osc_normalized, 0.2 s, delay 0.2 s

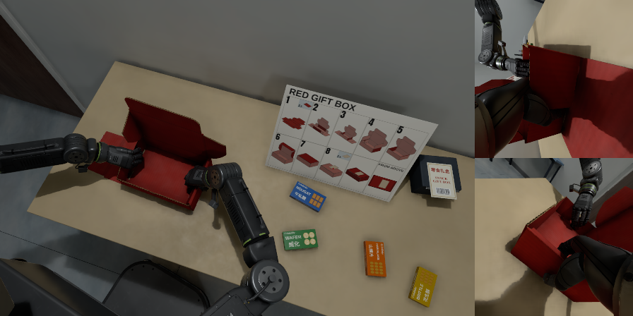R 508 -23 29, 0 0 -100, -14 99 0, 24, tips 13 23 103, 18 59 105, 4 60 105, -10 60 102, -23 56 92. L 498 215 25, 61 -2 -79, 3 100 0, 0, tips 12 -34 103, 17 -44 105, 5 -43 105, -11 -41 102, -23 -40 92. Base. Camera 286 -288 1027, 34 19 -92, 48 -88 0

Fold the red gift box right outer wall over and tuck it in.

[0.003, -0.007, 0.000, 0.000, 0.000, 0.000, 0.84, 0.001, 0.022, -0.006, 0.003, -0.016, -0.006, 0.000, -0.009, 0.000, 0.000, 0.000, 0.000, 0.000, 0.000, 0.000, 0.000, 0.000, 0.000, 0.000, 0.000, 0.000, 1.00, 0.000, 0.000, 0.000, 0.000, 0.000, 0.000, 0.000, 0.000, 0.000, 0.000, 0.000, 0.000, 0.000, 0.000, 0.000, 0.000, 0.000, 0.000]
